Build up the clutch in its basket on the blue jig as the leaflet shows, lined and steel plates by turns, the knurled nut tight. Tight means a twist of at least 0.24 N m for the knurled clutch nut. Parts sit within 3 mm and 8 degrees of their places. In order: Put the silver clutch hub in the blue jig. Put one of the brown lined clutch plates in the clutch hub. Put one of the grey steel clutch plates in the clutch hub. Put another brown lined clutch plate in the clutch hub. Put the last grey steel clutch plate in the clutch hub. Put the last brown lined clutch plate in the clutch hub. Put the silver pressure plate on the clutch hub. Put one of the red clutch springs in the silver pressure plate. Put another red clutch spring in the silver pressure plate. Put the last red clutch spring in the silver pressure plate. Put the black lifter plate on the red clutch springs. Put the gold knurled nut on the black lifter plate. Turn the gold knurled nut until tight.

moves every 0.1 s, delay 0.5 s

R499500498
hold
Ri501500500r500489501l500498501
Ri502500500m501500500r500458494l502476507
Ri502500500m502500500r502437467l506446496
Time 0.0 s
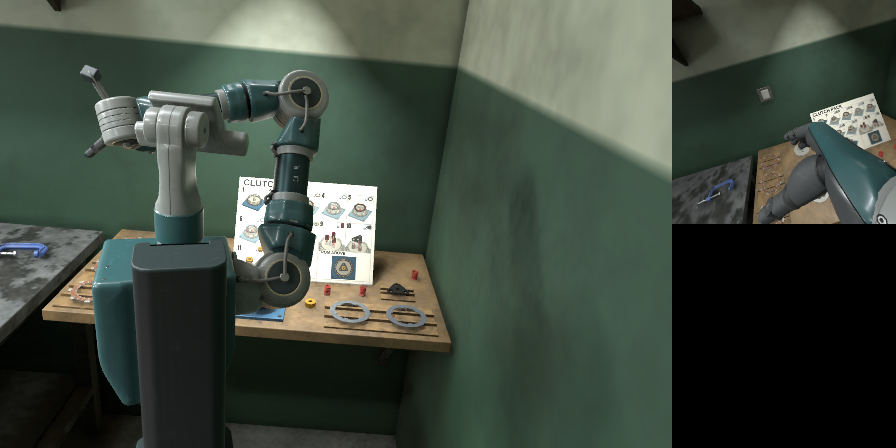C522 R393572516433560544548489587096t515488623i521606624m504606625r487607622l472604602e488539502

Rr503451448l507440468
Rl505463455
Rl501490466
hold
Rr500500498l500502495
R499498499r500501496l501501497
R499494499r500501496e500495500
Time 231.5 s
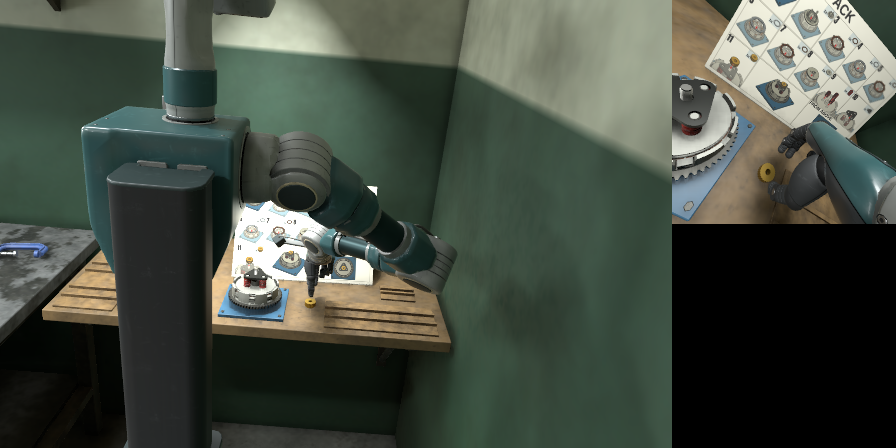C522 R500673560500600500500500600043t515518624i523576625m506576625r490540566l479539560e554606475

R500503499
hold
hold
Rt500502500i500498500m500499500
Rt500507500i500493500m500493500
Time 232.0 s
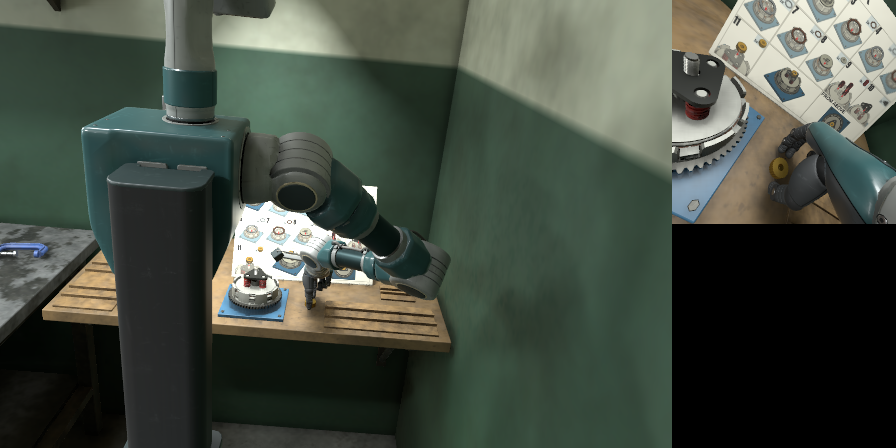C522 R499681560500600500500500600043t515518624i523576625m506576625r490540566l479539560e552609475

Rt500511500i500488500m500488500
Rt500504500i500498500m500498500
Rt500508499i500497499m500497499r500500498l500500498
Rt501512497i499496498m500496498r500500497l501500497
Rt501513497i499493499m500493498r500500497
Rr500500497l501501497
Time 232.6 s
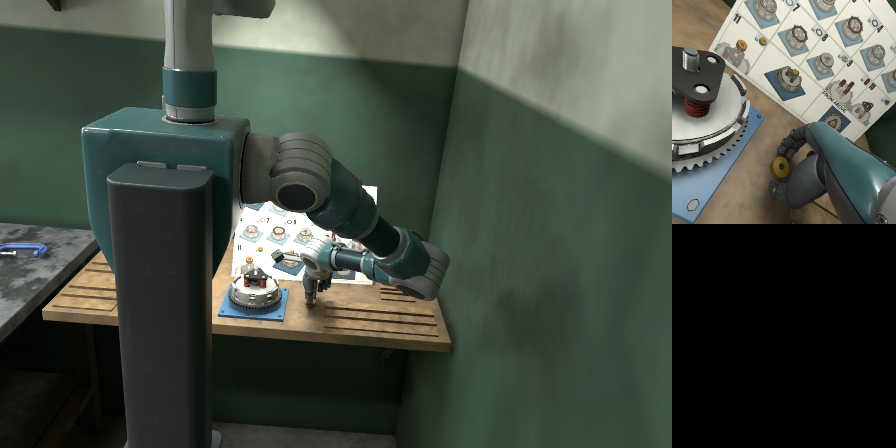C522 R500681560500600500500500600030t515524624i523569626m506570625r490540566l479539560e552609475

Ri500493499m500493498r500500497
Rt501512497r500500497l500500498
Rr500500497l500500498
hold
Rr500501497l500501498
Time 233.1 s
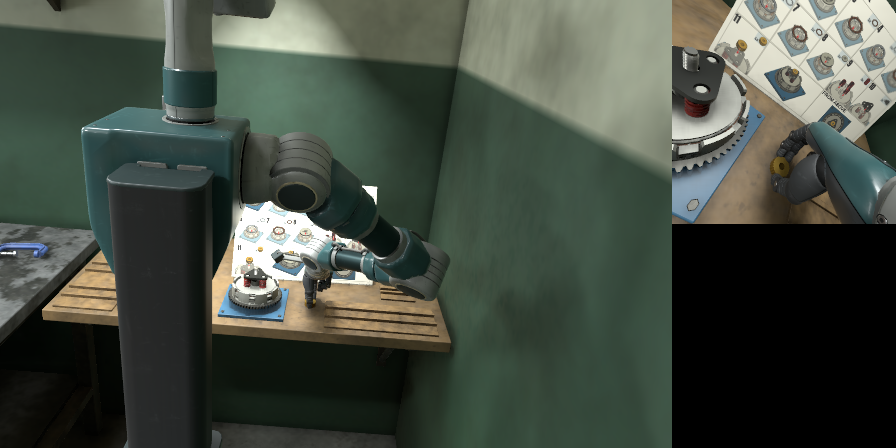C522 R500681560500600500500500600024t515529624i523567625m506568625r490540562l479539556e552609475

hold
R499495499
R499490499r499501499l500501499
R499481500
R499473500
R499471499r500502499
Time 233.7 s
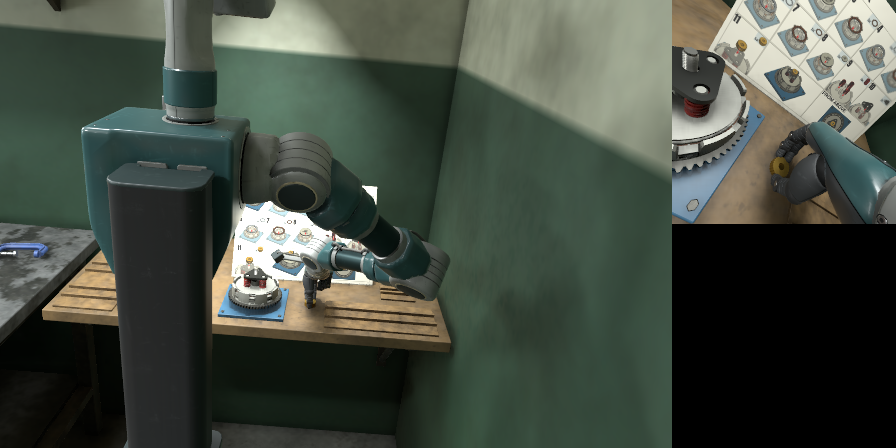C522 R500681560500600500500500600024t515528624i524566625m506568625r490541558l479540553e552609475

R499475499
R499484499
hold
hold
hold
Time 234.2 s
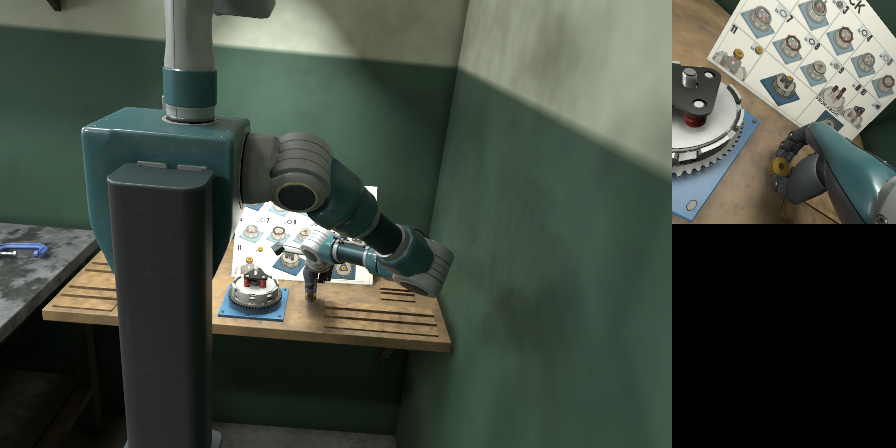C522 R500673560500600500500500600024t515528624i524566625m506568625r490542556l478542551e555606475

R498490492501499499500
R496479484503498499500
R490471482510492499500
R482470485517486498500e514489485
R475472491523482497500e510494485
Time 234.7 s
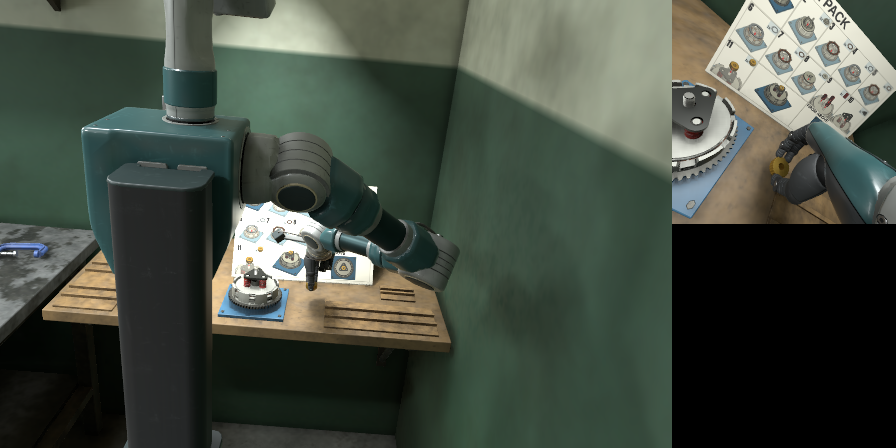C522 R500667560500600500500500600024t515528624i524566625m506568625r490543556l478542551e556604475

R472476496525480496500e505500486
R469479499523477496500e502501490
R467481501519474496500e502497498
R464485503508472495500e502487517
R464489505496472493500
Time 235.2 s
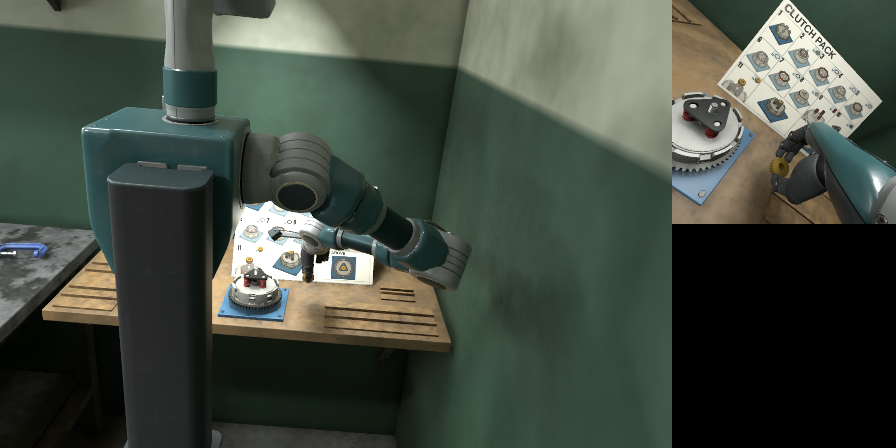C522 R495655554502598518486482597024t515528624i524566625m506567625r490543556l478542551e561600469

R468493508487475493500
R473498507482479492500
R476500506479482492500
R476500505478483491500
R479499504481485492500
